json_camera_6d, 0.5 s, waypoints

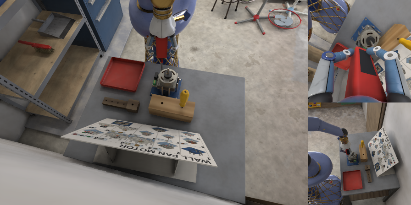R 33 -205 621, 4 47 88, -11 88 -46, 38, tips 0 -23 145, 24 14 145, -27 16 145. Base. Camera 688, -5 -43 -90
{"arm": {"position": [0.033, -0.205, 0.621], "rotation": [0.993, 0.074, -0.088, -0.107, 0.881, -0.462], "gripper": 0.038, "thumb": [0.000, -0.023, 0.145], "index": [0.024, 0.014, 0.145], "middle": [-0.027, 0.016, 0.145]}, "base": [0.000, 0.000, 0.000]}

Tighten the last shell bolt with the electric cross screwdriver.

{"arm": {"position": [0.033, -0.203, 0.625], "rotation": [0.993, 0.075, -0.087, -0.107, 0.883, -0.457], "gripper": 0.024, "thumb": [-0.002, -0.008, 0.138], "index": [-0.014, 0.003, 0.122], "middle": [0.017, 0.000, 0.116]}, "base": [0.000, 0.000, 0.000]}
